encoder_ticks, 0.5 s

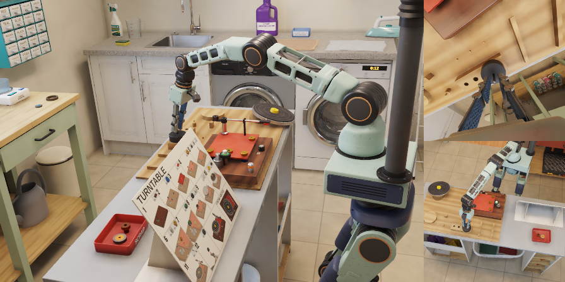R joints 8 65 -13 45 17 56 -14, 769 -154 101, 27 -2 -96, 9 100 1, 23. Torso joints 406. Base. Camera -154 1291 803, 43 -80 -42, -89 -45 -6
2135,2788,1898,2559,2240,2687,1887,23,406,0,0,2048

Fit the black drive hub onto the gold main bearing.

2135,2788,1898,2558,2240,2688,1887,0,406,0,0,2048
